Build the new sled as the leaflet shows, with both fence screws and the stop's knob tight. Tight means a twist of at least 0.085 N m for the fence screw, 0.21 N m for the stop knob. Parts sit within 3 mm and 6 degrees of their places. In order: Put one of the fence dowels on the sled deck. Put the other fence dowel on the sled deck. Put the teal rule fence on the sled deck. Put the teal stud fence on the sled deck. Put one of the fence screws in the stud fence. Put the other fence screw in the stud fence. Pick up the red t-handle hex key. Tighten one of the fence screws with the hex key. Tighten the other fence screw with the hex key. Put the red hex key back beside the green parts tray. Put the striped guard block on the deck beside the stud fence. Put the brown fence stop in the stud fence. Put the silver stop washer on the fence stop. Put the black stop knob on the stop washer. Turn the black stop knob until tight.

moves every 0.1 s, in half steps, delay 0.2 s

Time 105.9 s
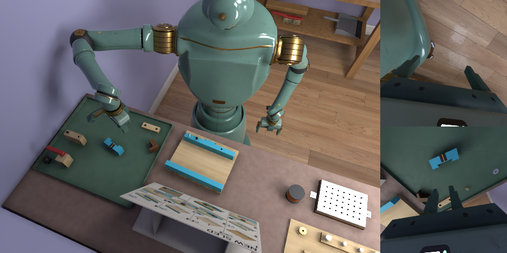C558 R421738393501600500434501575026e390682458 L604869463500600500599500483110e622747487

R384498509501562502500
R381498508499562503500
R383504507499560503500
R387508507501560502500
R393510504501558502500
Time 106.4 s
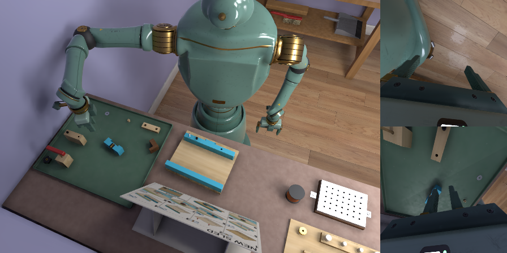C558 R387738396501600500492501600026e389687469 L604869463500600500599500483110e622747487

R408512502502548504500
R434514504500534504500
R459512504499522503500
R481506503
R496502500
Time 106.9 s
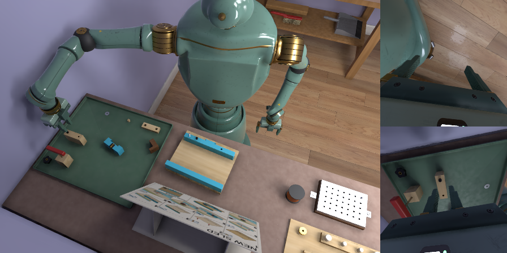C558 R364741398501600500533499594026e389686465 L604869463500600500599500483110e622747487

hold
hold
R499518494
R499536489501498502500
R499540494
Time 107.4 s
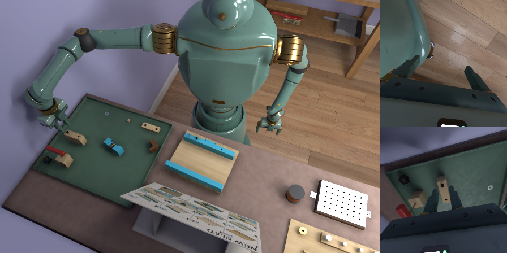C558 R362742398500600500537500593026e389686465 L604869463500600500599500483110e622747487

R500530500
R500516504
R499504503498500501500
hold
hold
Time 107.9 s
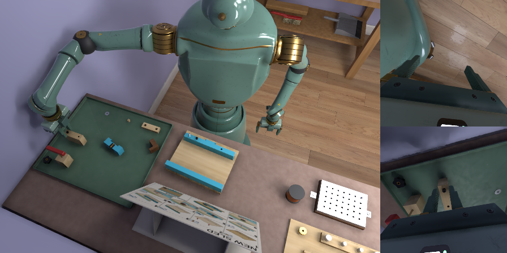C558 R362750397500600501536500593026e389687463 L604869463500600500599500483110e622747487

R501500502500500500474
hold
hold
R500498500
hold
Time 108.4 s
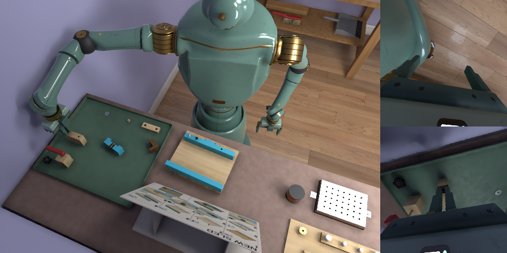C558 R361750397499600500536500593009e389687464 L604869463500600500599500483110e622747487

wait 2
R500484500
R498468501
R499460503e499488503
R498456501e498486501
R499454498e499486498
R505452497502498499500
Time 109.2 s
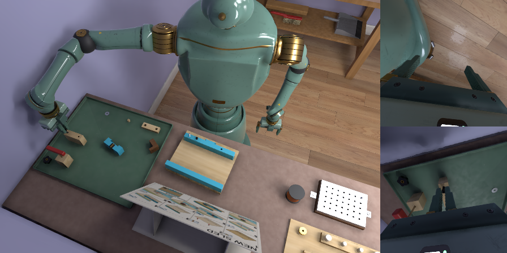C558 R361743397499600500536500593009e389685464 L604868463500600500599500483110e622747487

R533456493502484499500
R564462492500466500500
R588472491500452500500
R605478488500442500500
R613484486502438499500
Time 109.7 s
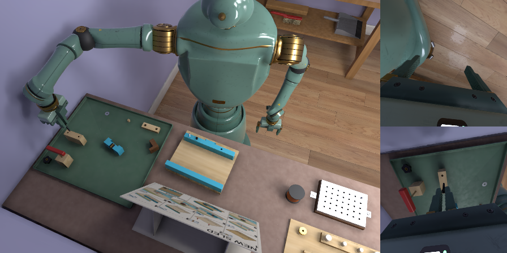C558 R371732395499600500519501598009e389684465 L604869463500600500599500483110e622747487

R615490485501438497500
R617496484501438497500
R618498486501438497500
R616496487501436497500
R612494489501436497500e512476455
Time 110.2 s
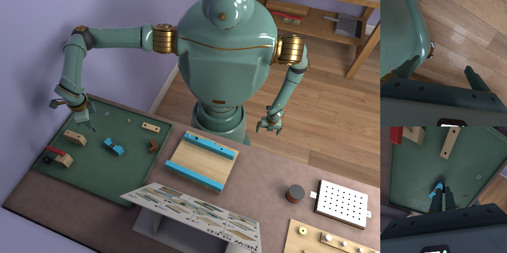C558 R401729391499600500462500592009e390682461 L604869463500600500599500483110e622747487

R613498491501438497500e514472451
R617500489499438498500
R618500486500438500500
R618498486502436499500
R622500486501436497500
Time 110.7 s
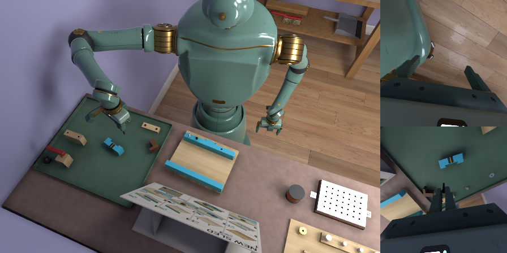C558 R429728387499600499420500560009e392676449 L604869463500600500599500483110e622747487

R624500485501438497500
R622502486501438497500
R619504488501436497500
R617502489501436497500
R617500489499438498500
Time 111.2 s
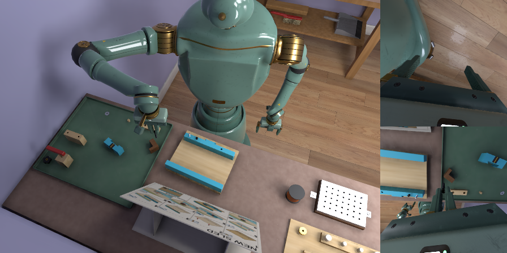C558 R462728382499600500400499504009e404671425 L604869463500600500599500483110e622747487

R619506488499438498500
R619512485501436497500
R618516486501436497500
R617516489498438496500
R611518494498442496500
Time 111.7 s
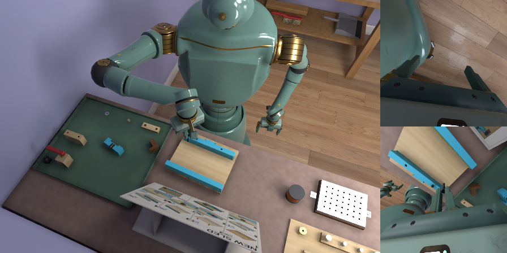C558 R493729378499600500415499447009e426671404 L604869463500600500599500483110e622747487

R598522496499446498500
R573524496499460498500e563542477
R546524497499476498500e542538486
R522516499e519520494
R507506501e502508499
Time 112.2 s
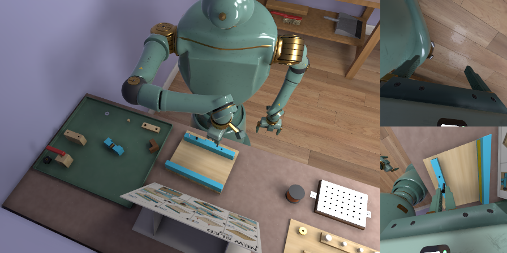C558 R520735375499600500452500413009e450680392 L604869463500600500599500483110e622747487

Re500502500
hold
R501500502502498499500
R501502502
R499504503
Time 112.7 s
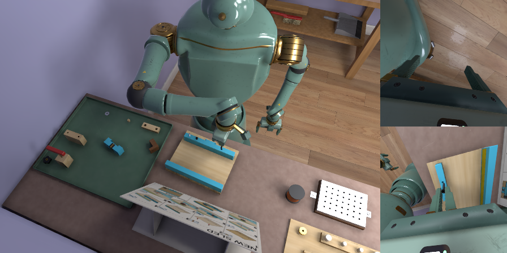C558 R523737375500600500456500410009e452682391 L604869463500600500599500483110e622747487

R500504504499500498500
R502504504499498498500
R502506504
R501506502
R500506500
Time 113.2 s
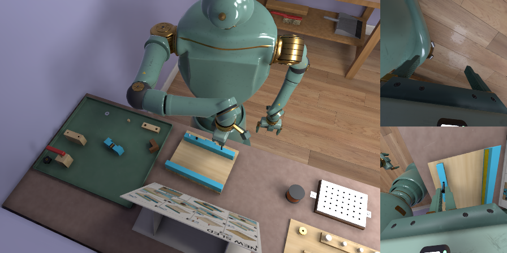C558 R523738375501600500457500410009e452684391 L604869463500600500599500483110e622747487

R500506500
R500506500
R501506502
R499508503
R498508501
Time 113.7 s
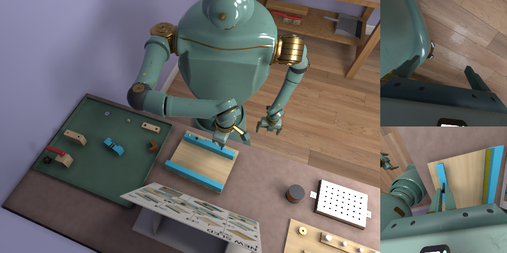C558 R523740375501600500457500410009e452685391 L604869463500600500599500483110e622747487

R500508500
R500510500
R500510500
R500510500
R500510500
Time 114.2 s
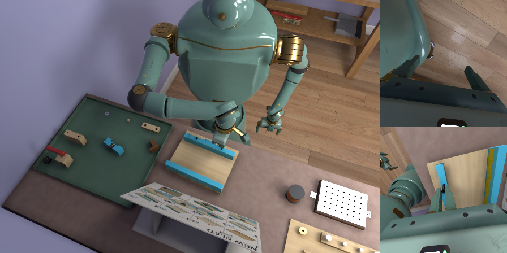C558 R523743375501600500457500410009e452687391 L604869463500600500599500483110e622747487

R500510500
R499510503
R499510503
R500510500
R500510500
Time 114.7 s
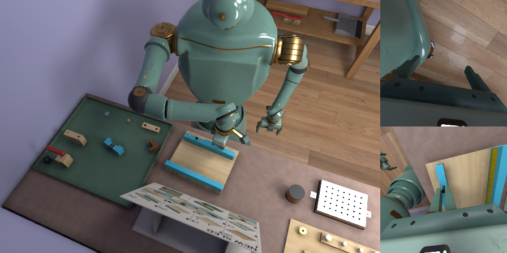C558 R523746376501600500457500410009e452689391 L604869463500600500599500483110e622747487

R500510500
R500510500
R501510502
R501510502
R498508501
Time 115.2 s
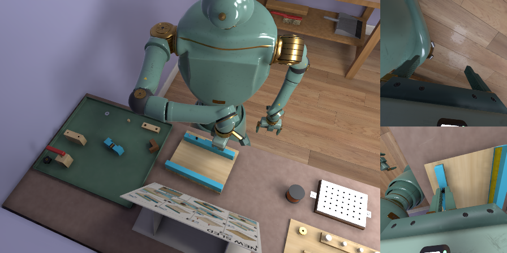C558 R523749375501600500457500410009e452691391 L604869463500600500599500483110e622747487

R498504501
R500502500
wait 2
R500500500500500500515
R500500500500500500513
hold
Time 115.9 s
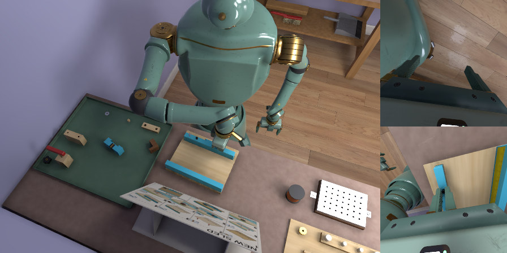C558 R523750376501600500457501410008e452692391 L604869463500600500599500483110e622747487

hold
R500492500
R500478500498500501500
R482466496
R447460495
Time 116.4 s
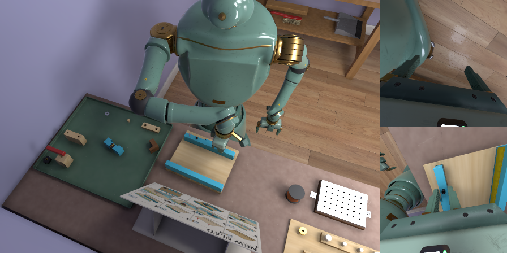C558 R523749375501600500457500410021e452691391 L604869463500600500599500483110e622747487

R415462494500498500510
R394470494
R383476495
R381480494e402502549
R377482492501498502500
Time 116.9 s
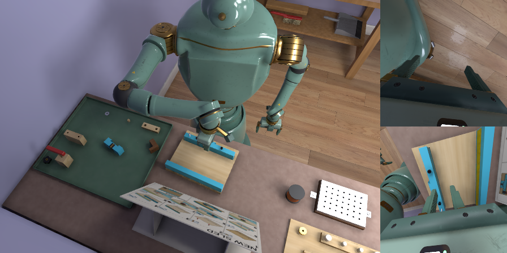C558 R507741374501600499458499409031e437685396 L604869463500600500599500483110e622747487

R374484491
R374484494
R376486495501498502500
R378490494
R376492495
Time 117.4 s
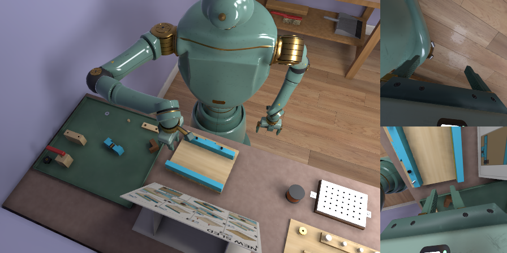C558 R470735373501600499459499409031e408686417 L604869463500600500599500483110e622747487

R375492493
R376492490501498502500
R376494490
R373494492
R372492495499498503500
